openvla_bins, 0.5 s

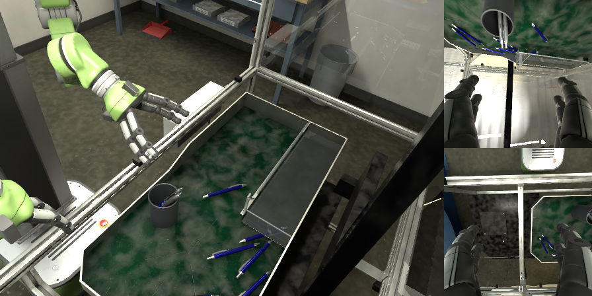R -302 160 481, -11 70 71, 54 -55 63, 126, tips 18 -74 147, 18 74 147, -18 74 147, -18 -74 147. L -127 -30 732, 73 64 23, 35 -64 69, 126, tips 18 74 147, 18 -74 146, -18 -74 146, -18 74 147. Camera 1593, 11 -70 -71

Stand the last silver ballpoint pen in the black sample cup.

128 128 128 128 128 128 255 128 128 128 128 128 128 128 128 128 128 128 128 130 110 129 132 123 136 255 128 128 128 128 128 128 128 128 128 128 128 128
